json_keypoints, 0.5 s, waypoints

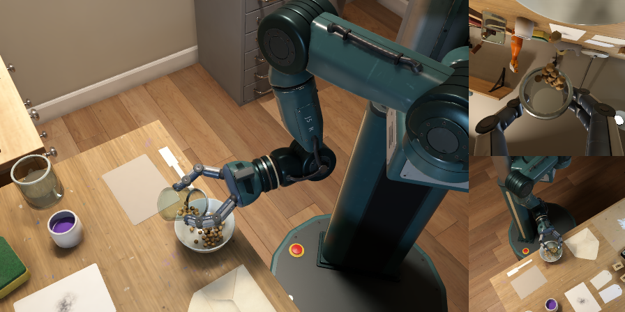R 219 -404 886, 54 -84 -10, 79 54 -27, 45, tips 0 -30 122, 10 29 123, -10 29 123. Camera 593 -241 1494, -62 -14 -77, -21 98 0
{"arm": {"points": [154.1, -303.6, 897.9, 193.0, -421.6, 894.9, 244.4, -386.4, 877.1], "thumb": [0.0, -30.4, 121.7], "index": [9.7, 28.7, 123.1], "middle": [-9.7, 28.9, 123.1]}}

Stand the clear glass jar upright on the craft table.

{"arm": {"points": [151.0, -310.5, 901.8, 195.0, -424.9, 905.5, 236.7, -398.1, 900.4], "thumb": [0.0, -10.8, 116.9], "index": [9.7, 12.9, 119.9], "middle": [-9.7, 13.2, 119.9]}}
